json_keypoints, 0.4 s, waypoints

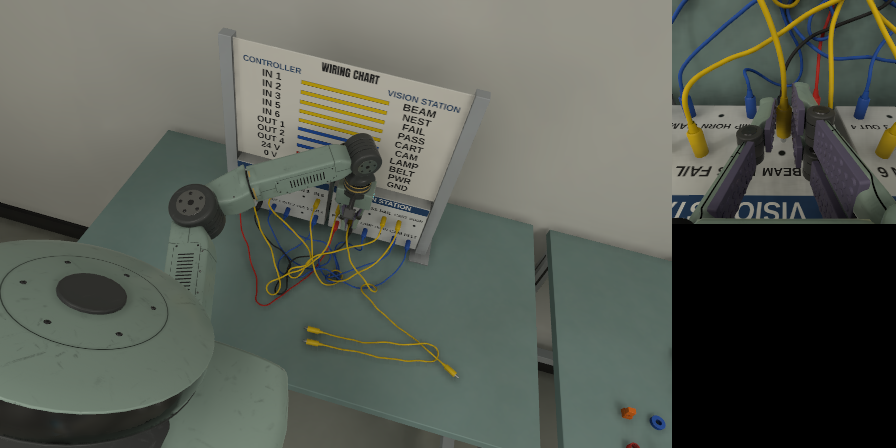R 786 -172 135, 12 0 -99, 0 100 0, 12. Base. Camera -32 -233 1041, 66 8 -75, 24 -96 12
{"arm": {"points": [771.8, -171.6, 253.9, 785.6, -187.9, 134.8, 785.7, -155.7, 134.7]}, "base": [0.0, 0.0, 0.000]}

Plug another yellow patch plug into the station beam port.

{"arm": {"points": [775.6, -171.4, 253.8, 790.1, -181.5, 134.7, 790.2, -161.1, 134.7]}}
